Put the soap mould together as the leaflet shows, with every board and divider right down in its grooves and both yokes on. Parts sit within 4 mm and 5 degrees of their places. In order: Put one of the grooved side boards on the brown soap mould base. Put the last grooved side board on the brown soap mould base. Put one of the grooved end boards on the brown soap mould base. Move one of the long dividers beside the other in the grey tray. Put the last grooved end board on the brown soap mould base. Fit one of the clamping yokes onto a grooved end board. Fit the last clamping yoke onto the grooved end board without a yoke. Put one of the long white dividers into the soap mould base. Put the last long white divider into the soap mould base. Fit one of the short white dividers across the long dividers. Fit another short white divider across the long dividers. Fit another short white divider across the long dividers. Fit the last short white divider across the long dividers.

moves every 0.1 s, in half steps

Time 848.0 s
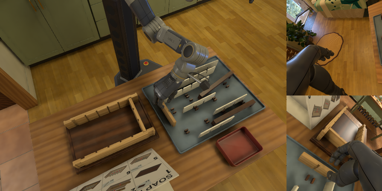C559 R514669341500600500412500452020t515530624i523564625m506564625r490540566l479539560e505643421 L597624448500600500417500555096t515512623i521394624m504394625r487393622l472396602e557640492

R498512501500508500500
R501504502500502500500
hold
hold
hold
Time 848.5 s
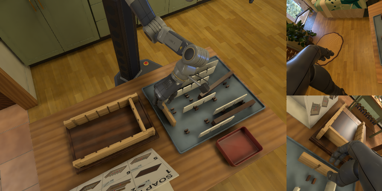C559 R514670341500600500411500454020t515530624i523564625m506564625r490540566l479539560e506642421 L597624448500600500417500555096t515512623i521394624m504394625r487393622l472396602e557640492

R499510503
R497522503
R497526503
R497524503
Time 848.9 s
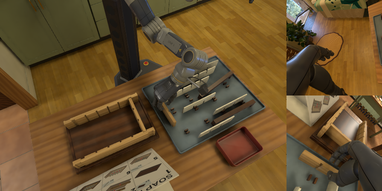C559 R514674341500600500411500454020t515530624i523564625m506564625r490540566l479539560e504643422 L597624448500600500417500555096t515512623i521394624m504394625r487393622l472396602e557640492

R499520503
R499514503
hold
hold
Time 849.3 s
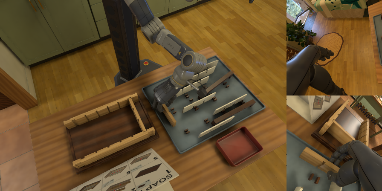C559 R513677341500600500411500454020t515530624i523564625m506564625r490540566l479539560e503644422 L597624448500600500417500555096t515512623i521394624m504394625r487393622l472396602e557640492

hold
Rt500504500i500495500m500496500
hold
Ri500495500m500496501
Rt500504501i500494500m500496501
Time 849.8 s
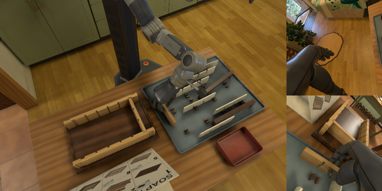C559 R513677341500600500411500454012t515533624i523560626m506560625r490540566l479539560e503644422 L597624448500600500417500555096t515512623i521394624m504394625r487393622l472396602e557640492

Rt500503500i500494500m500495500
Rt500499500i500499500m500494500
Rt501505499i500496499m500498499
Rt502514496i499494498m500496498r500501498l500501498
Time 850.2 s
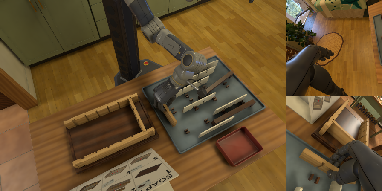C559 R513677341500600500411500454010t515532625i524557626m506556626r490540566l479539560e503644422 L597624448500600500417500555096t515512623i521394624m504394625r487393622l472396602e557640492

Rt502522493i498491497m500494496r500500497l501500497
Rt502523491i497489495m499491495r500500497l501500497
Rt502522492i497488495m499490495r500500497l501500497
R498486501r500500497
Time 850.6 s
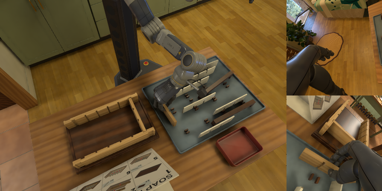C559 R513677341500600500411500454007t514535624i523557626m506557626r490540563l479539556e503644422 L597624448500600500417500555096t515512623i521394624m504394625r487393622l472396602e557640492

R498464501r500500497l500500498
R499444503r500500497l500500498
R497434503
R496430502r500501497l500501498
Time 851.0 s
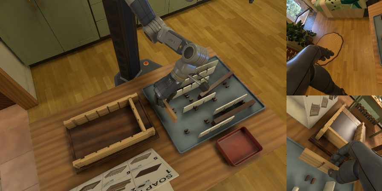C559 R513667341500600500411500454007t514535624i523557626m506557626r490540559l479539554e506642421 L597624448500600500417500555096t515512623i521394624m504394625r487393622l472396602e557640492

R497428499e529476486
R479430491e535472490
R449438482498502501500r500501499l500501499e531472487
R423454472e517480480
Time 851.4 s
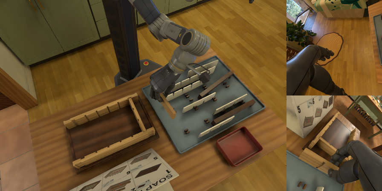C559 R508652339500600500411500455007t514535624i523557626m506557626r490541557l478541552e512637418 L598624448500600500417500555096t515512623i521394624m504394625r487393622l472396602e557640492

R405474466501502502500e498490470
R398490463r499501499l500501499
R399498460498502501500
R400500459498502501500
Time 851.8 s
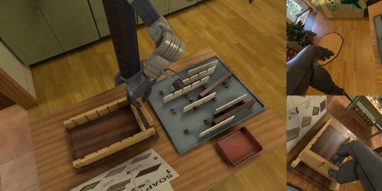C559 R487649330500600500410500456007t514535624i523557626m506557626r490542556l478542551e510636410 L597624448500600500417500555096t515512623i521394624m504394625r487393622l472396602e557640492

R399500460499502503500
R398500463498502501500
R398498465498502501500
R399496462496502502500
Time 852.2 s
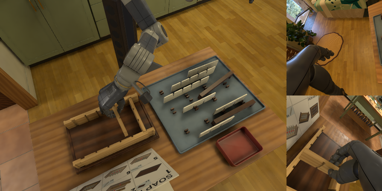C559 R464649321499600500410499457007t514535624i523557626m506557626r490542556l478542551e503634400 L597624447500600500417500555096t515512623i521394624m504394625r487393622l472396602e557640492

R401496461496502502500
R401498461499502503500
R401498461499502503500
R404506462498502501500
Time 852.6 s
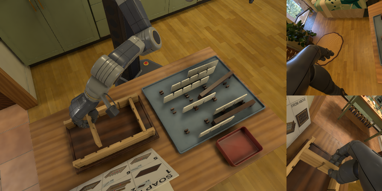C559 R442649312498600500409498459007t514535624i523557626m506557626r490542556l478542551e495630389 L597624447500600500417500555096t515512623i521394624m504394625r487393622l472396602e557640492

R410518466498502501500
R431528475
R462534488
R488526498
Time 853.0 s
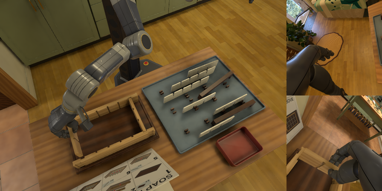C559 R427655306498600500409498459007t514535624i523557626m506557626r490542556l478542551e487628383 L597624447500600500417500555096t515512623i521394624m504394625r487393622l472396602e557640492

R499512503
hold
hold
hold
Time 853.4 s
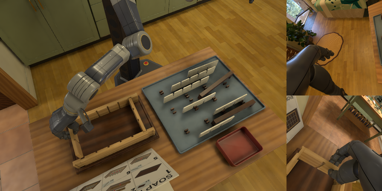C559 R427657305497600499409497459007t514535624i523557626m506557626r490542556l478542551e487629384 L597624448500600500417500555096t515512623i521394624m504394625r487393622l472396602e557640492

R499498503500502500500
R501500502503504501500
R501500502504504500500
R500500500506502500500
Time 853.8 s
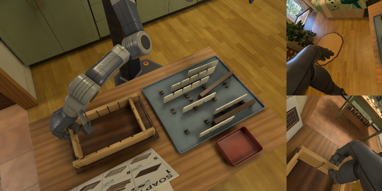C559 R427658305497600501408498461007t514535624i523557626m506557626r490542556l478542551e486628383 L597624447500600500417500555096t515512623i521394624m504394625r487393622l472396602e557640492

R498500501504502500500
R499504503
R499508503
R502508499
